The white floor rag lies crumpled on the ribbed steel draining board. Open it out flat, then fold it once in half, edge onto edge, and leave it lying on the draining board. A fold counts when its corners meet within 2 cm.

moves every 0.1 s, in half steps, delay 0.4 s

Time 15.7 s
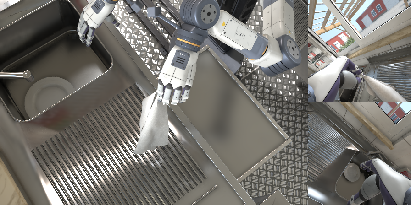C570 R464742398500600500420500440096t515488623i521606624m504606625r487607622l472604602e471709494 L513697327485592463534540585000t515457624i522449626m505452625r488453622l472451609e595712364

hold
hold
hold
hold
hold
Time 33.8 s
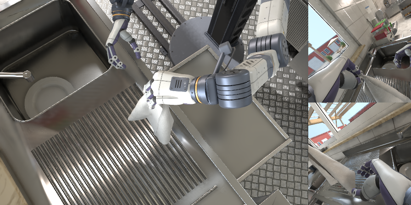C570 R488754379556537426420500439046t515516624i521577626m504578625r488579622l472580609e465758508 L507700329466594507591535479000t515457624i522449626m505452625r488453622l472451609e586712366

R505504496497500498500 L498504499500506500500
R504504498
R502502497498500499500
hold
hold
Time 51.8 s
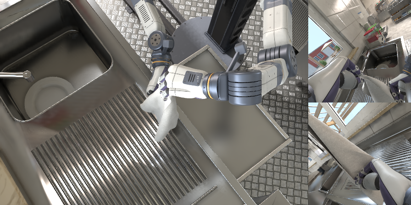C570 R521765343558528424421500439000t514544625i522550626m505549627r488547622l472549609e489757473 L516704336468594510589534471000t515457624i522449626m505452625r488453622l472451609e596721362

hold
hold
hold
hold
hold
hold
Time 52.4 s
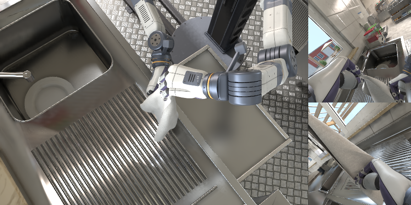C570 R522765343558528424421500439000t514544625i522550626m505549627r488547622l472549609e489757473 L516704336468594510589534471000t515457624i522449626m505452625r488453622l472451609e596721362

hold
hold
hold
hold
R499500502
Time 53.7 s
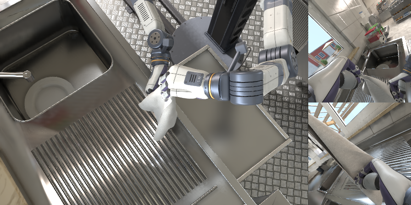C570 R521764344557531424421498439000t514544625i522550626m505549627r488547622l472549609e487754474 L517703335467594509590534473000t515457624i522449626m505452625r488453622l472451609e598721361

R485476516505498515500 L509498489501486503500
R479472518506498516500 L510498488499484502500
R478470519507498519500 L510500488499482502500
R480470520507500519500e480438513 L509500486499482502500
R482468522509500520500 L511500483501480503500e527504498
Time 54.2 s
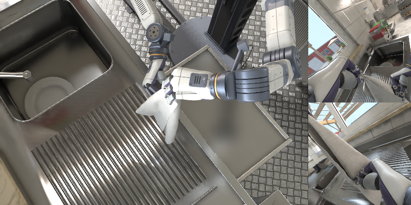C570 R517760348554539425421493439000t514545625i522550626m505549627r488547622l472549609e482747476 L519703333465593506592536482000t515457624i522449626m505452625r488453622l472451609e602723361

R475466520509500523500 L509498482501478503500
R471462520508498524500 L507492481500476504500
R472466522510498525500 L507496481498476503500
R467460522510500525500 L507498478498474503500
R468458520510500525500 L506502480500474504500
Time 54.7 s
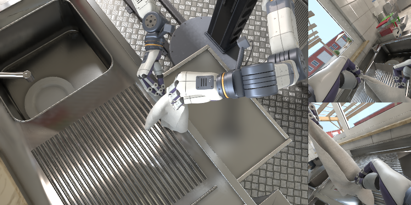C570 R512753353547551428423484438000t514545625i522551626m505549627r488547622l472549609e477732480 L521703329463593500593537497000t515457624i522449626m505452625r488453622l472451609e607724360

R469456516510498525500 L506506480500474504500
R468454513510498525500 L503506481500474504500
R468452513510500525500 L500506481499476502500
R468452513510500525500 L497506482499476502500
R470450510510498525500 L496506483498474503500
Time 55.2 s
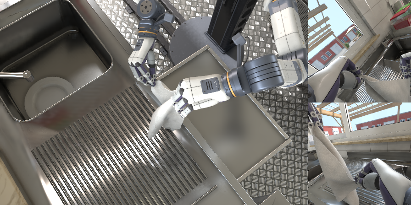C570 R504744358535565433428473436000t514546625i522551626m505550627r488547622l472549609e476716484 L523702324461592491590540516000t515457624i522448626m505453625r488453622l472451609e613726360

R471450505510498525500 L495508485498474503500
R473452502511500524500 L494510487500476504500
R473454502509500523500 L492512486501478503500
R474454500508500521500 L491512487501478503500
R474454500508500521500 L490510486499478502500
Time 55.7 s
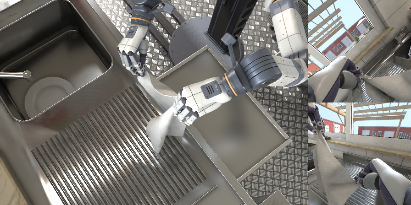C570 R495733361521577439436464433000t514546624i522551626m505550627r488547622l472549609e479703487 L522704319461590482583543535000t515457624i522448626m505453625r488453622l472451609e615727360

R477458499507500519500 L489510491499480502500
R479464499506500516500 L490508494498484503500
R481468497506500516500 L490508494498486503500
R482470495505500515500t506539477 L490508494499486502500
R483474497506500513500 L490510494500486500500
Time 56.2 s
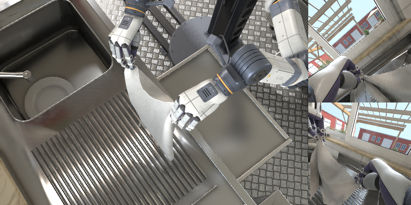C570 R488722361506584445443458430000t514546624i522551626m505550627r488547622l472549609e484695487 L521706315464590474574544550000t515457624i522448626m505453625r488453622l472451609e615728360

R486476496505498510500 L490508496500488500500
R489478495504498509500 L492508497499490502500
R490482496502500508500 L495506497501492503500e500496500
R493486496502500508500 L497506498500494500500
R495490497e500502493 L497502498500494500500
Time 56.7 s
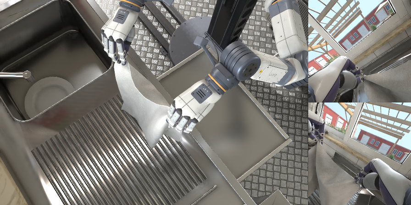C570 R483714361495586450449455427000t514546624i522551626m505550627r488547622l472549609e487693485 L518708314466589469567546558000t515456624i522448626m505453625r488453622l472451609e613729360

R497492498501500503500
R496496500e493510496 L497502501
R498498499501500503500
hold
hold
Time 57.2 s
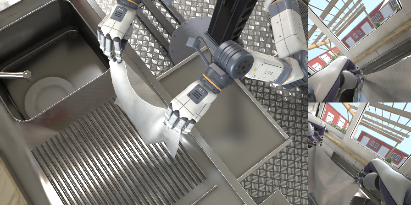C570 R482711360491587451452453426000t514546624i522551626m505550627r488547622l472549609e488692483 L517709313467588467563547562000t515456624i522448626m505454625r488453622l472451609e613728360

R500500500
hold
L498500499
hold
hold
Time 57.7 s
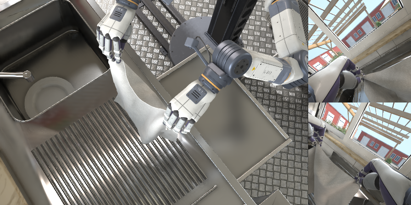C570 R481710360490587451452453426000t514547624i522551626m505551628r488547622l472549609e488693483 L517710313467588467563547562000t515456624i522448626m505454625r488453622l472451609e613728360

hold
hold
hold
hold
hold
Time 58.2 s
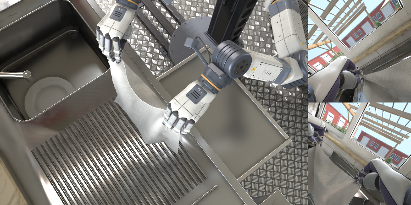C570 R481710360490587451452453426000t514547624i522551626m505551628r488547622l472549609e488693483 L517710313467588467563547562000t515456624i522448626m505454625r488453622l472451609e613728360

hold
hold
hold
hold
hold
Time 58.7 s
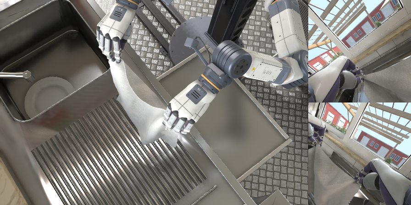C570 R481710360490587451452453426000t514547624i522551626m505551628r488547622l472549609e488693483 L517710313467588467563547562000t515456624i522448626m505454625r488453622l472451609e612728360

hold
hold
hold
hold
hold
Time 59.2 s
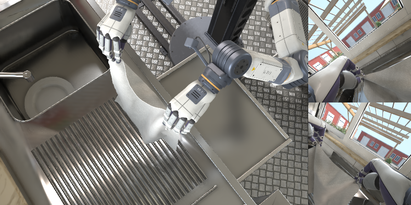C570 R481710360490587451452453426000t514547624i522551626m505551628r488547622l472549609e488693483 L517710313467588467563547562000t515456624i522448626m505454625r488453622l472451609e613728360

hold
hold
hold
hold
hold
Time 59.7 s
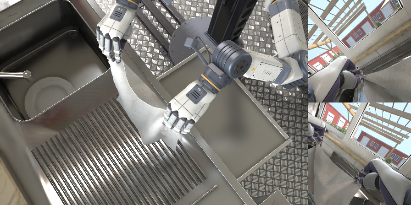C570 R481710360490587451452453426000t514546624i522551626m505551628r488547622l472549609e488693483 L517710313467588467563547562000t515456624i522448626m505454625r488453622l472451609e612728360

hold
hold
hold
hold
hold
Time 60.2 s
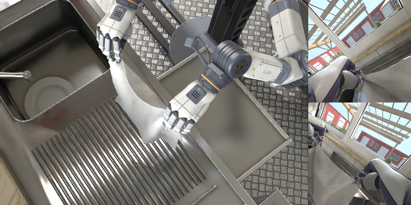C570 R481710360490587451452453426000t514547624i522551626m505551628r488547622l472549609e488693483 L517710313467588467563547562000t515456624i522448626m505454625r488453622l472451609e613728360

hold
hold
hold
hold
hold
hold
